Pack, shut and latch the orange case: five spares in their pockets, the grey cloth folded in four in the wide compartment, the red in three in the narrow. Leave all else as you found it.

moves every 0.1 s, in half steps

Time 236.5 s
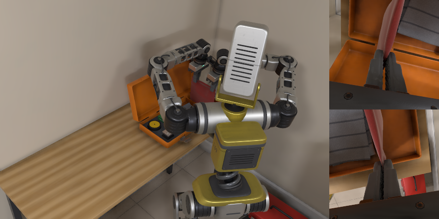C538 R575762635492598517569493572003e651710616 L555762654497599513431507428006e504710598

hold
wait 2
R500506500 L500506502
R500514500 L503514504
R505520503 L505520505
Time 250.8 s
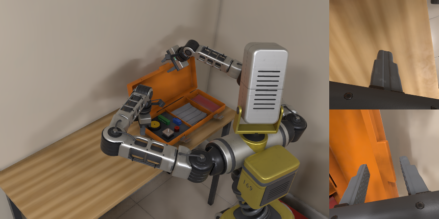C538 R514738648451574546446433552047e603711588 L491766550500600500524500403000e469714481

R490516512
R493512507502500500503
R496506503
R500502502500500500494
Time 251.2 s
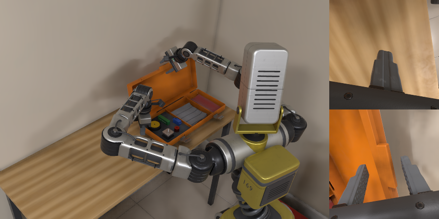C538 R513741649452574546446433551050e600712587 L491766550500600500524500403000e469714481

R500500502
hold
hold
hold
R509502491
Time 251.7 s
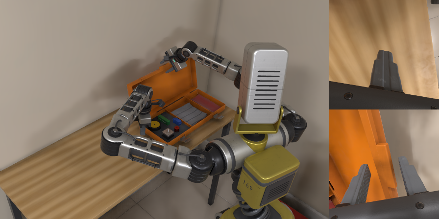C538 R513741649451574546446433551044e600712587 L491766550500600500524500403000e469714481

R517504481500500500495e541490520
R525500476 L500500500
R530498471500502500494
R532500469
